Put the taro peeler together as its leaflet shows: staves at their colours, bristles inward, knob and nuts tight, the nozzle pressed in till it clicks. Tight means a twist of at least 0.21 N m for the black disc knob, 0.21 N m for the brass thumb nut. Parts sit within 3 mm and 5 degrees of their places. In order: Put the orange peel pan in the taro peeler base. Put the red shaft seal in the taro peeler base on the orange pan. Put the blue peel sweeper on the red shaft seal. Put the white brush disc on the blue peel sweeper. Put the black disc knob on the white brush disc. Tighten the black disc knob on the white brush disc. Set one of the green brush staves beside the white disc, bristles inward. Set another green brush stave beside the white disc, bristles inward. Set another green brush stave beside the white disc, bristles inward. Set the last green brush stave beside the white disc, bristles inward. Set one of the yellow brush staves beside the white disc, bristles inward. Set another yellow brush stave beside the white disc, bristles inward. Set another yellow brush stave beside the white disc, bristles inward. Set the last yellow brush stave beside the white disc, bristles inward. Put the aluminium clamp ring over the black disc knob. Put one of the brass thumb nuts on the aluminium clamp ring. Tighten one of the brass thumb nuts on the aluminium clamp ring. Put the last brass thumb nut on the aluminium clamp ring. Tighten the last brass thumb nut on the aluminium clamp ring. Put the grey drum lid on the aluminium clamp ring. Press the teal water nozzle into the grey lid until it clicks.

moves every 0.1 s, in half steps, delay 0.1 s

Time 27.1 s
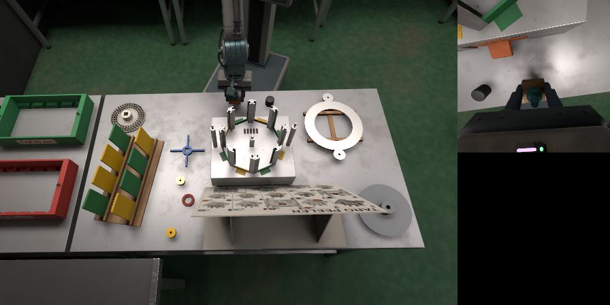C564 R501704399499600498400499508043e497577457

R508536499
R500518500
hold
R500500500
hold
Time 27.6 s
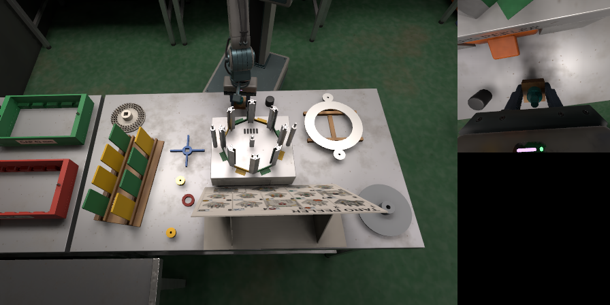C564 R504711399499600498400499508043e499582454

R500500500500500500519
hold
hold
hold
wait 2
R498464501
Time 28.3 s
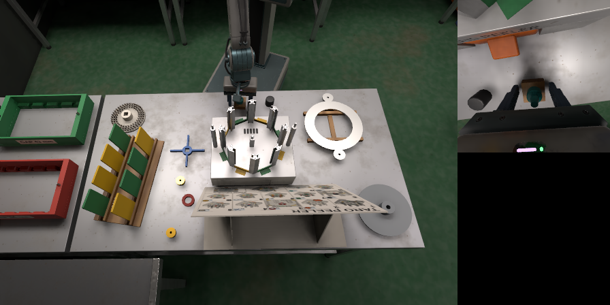C564 R504711399499600498400499508062e499582454

R496426501
R497390497
R500376494
R500368494
R498366501
